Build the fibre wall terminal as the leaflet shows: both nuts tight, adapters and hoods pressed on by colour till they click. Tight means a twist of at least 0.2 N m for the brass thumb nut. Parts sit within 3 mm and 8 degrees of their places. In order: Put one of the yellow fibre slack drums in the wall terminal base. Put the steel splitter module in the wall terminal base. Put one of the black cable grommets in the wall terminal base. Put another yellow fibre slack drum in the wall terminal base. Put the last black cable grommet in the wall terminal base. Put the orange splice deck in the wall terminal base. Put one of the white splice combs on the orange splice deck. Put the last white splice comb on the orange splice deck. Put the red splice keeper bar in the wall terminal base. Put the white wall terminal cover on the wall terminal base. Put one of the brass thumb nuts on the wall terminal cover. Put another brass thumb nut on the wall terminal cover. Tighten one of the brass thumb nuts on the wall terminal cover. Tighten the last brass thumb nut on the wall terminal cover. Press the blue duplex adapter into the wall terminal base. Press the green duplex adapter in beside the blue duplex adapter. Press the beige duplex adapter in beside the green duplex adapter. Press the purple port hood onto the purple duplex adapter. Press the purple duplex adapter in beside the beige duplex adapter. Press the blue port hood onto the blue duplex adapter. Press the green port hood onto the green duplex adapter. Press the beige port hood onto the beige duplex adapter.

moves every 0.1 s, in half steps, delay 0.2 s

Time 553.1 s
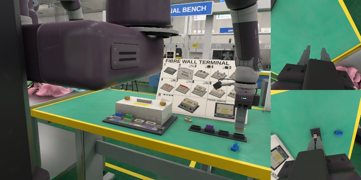C512 R593562409501600501453501412009e562447384 L436551498499600500401499486039e431440454

R379466535
R377468534
R377468531
R375470530
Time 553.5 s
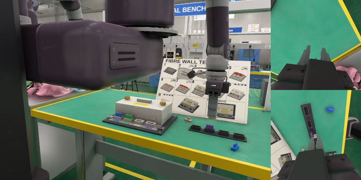C512 R567554416501600500453501412009e547435391 L436551498500600500401500486039e431440454

R376474533
R375480530
R376484528
R374492527
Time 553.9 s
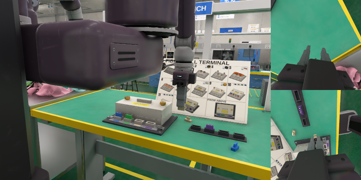C512 R540549423501600500453501412009e529428397 L436551498500600500401500486039e431440454

R379504528
R391530526
R412554522
R449562511
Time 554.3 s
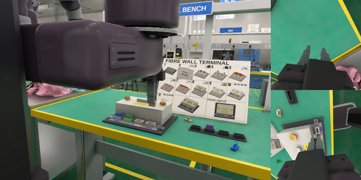C512 R514551430501600500453500412009e511429402 L436551498500600500401500486039e431440454

R483554501
R499536497
R502520497
hold
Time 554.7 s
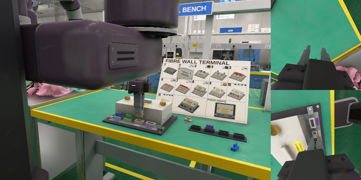C512 R508562431500600500453500412009e507439407 L436551498500600500401500486039e431440454

hold
hold
hold
hold
